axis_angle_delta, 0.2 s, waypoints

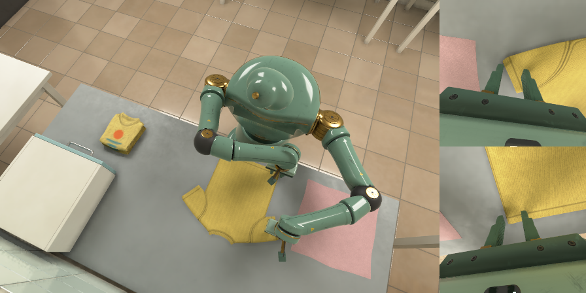R 386 129 26, -1 0 -100, 0 -100 0, 32. L 618 202 25, -1 0 -100, -1 -100 0, 36. Base. Camera 760 42 1060, -35 -17 -92, -39 92 -2

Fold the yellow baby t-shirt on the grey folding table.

right position: 0.0 0.1 -0.9
left position: 0.2 -0.1 -0.9; rotation: -0.87 -0.42 0.25 0.1
base: 0.0 0.0 0.0
